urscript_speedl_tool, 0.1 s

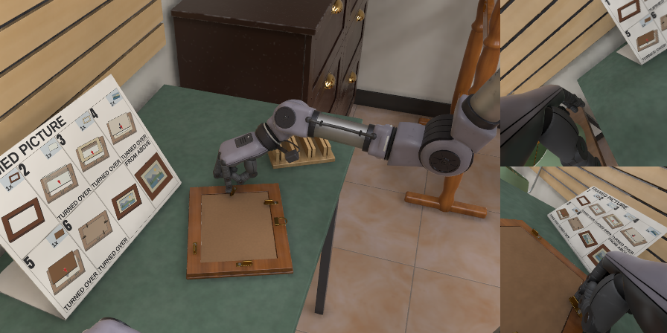R -56 785 909, -25 97 -4, -95 -26 -18, 0, tips 21 44 80, 20 46 124, 5 43 74, -11 40 66, -27 38 60. L -267 678 284, 0 100 0, 94 0 -33, 96, tips 15 12 123, 26 -105 124, 5 -106 125, -16 -106 122, -40 -102 103. Camera 1667, -1 62 78, 100 1 0

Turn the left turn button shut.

speedl(in_tool([0.011, -0.014, -0.006, 0.00, 0.00, 0.00]), a=5) # right
rq_move(255) # right
set_thumb([0.000, 0.000, 0.000]) # right
set_index([0.000, 0.000, 0.000]) # right
set_middle([0.000, 0.000, 0.000]) # right
set_ring([0.000, 0.000, 0.000]) # right
set_little([0.000, 0.000, 0.000]) # right
speedl(in_tool([0.000, 0.000, 0.000, 0.00, 0.00, 0.00]), a=5) # left
rq_move(0) # left
set_thumb([0.000, 0.000, 0.000]) # left
set_index([0.000, 0.000, 0.000]) # left
set_middle([0.000, 0.000, 0.000]) # left
set_ring([0.000, 0.000, 0.000]) # left
set_little([0.000, 0.000, 0.000]) # left
